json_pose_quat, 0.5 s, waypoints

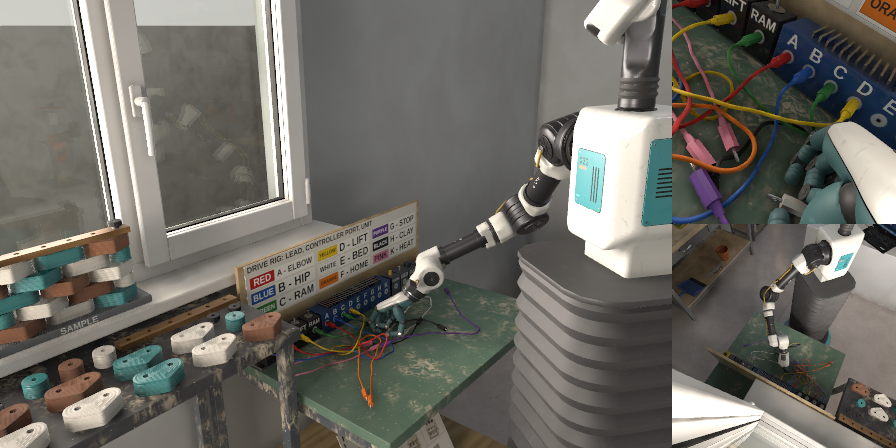R 365 -437 -1, 16 23 -96, 82 -57 0, 11, tips 18 28 106, 17 66 108, 6 43 74, -10 40 66, -21 39 59. Base. Camera 685 920 783, -13 -94 -30, -99 15 -4
{"arm": {"position": [0.365, -0.437, -0.001], "rotation": [0.065, -0.877, -0.459, -0.123], "gripper": 0.011, "thumb": [0.018, 0.028, 0.106], "index": [0.017, 0.066, 0.108], "middle": [0.006, 0.043, 0.074], "ring": [-0.010, 0.040, 0.066], "little": [-0.021, 0.039, 0.059]}, "base": [0.000, 0.000, 0.000]}

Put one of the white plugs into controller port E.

{"arm": {"position": [0.360, -0.445, -0.002], "rotation": [0.064, -0.877, -0.459, -0.124], "thumb": [0.017, 0.028, 0.106], "index": [0.017, 0.065, 0.108], "ring": [-0.010, 0.040, 0.065]}}
